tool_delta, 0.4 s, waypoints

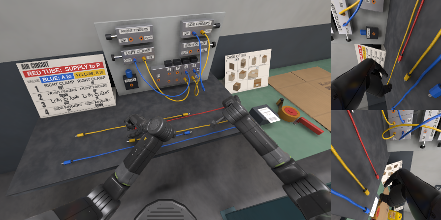R 361 533 475, 68 70 21, -24 -6 97, 10, tips 15 29 125, 15 65 126, 6 44 74, -10 40 66, -22 39 60. L -166 534 343, -70 70 -12, 23 6 -97, 11, tips 15 -28 124, 15 -65 125, 6 -44 75, -10 -40 66, -21 -39 60. Base. Head 0 48. Camera 619, 0 74 67, 100 0 0

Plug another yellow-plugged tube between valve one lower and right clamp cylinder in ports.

R488495519500500500499t500500500i500500500m500500500r500500501l500500500 L508501500500500500499t500500500i500500500m499500499r500500500l501500500 B500500500
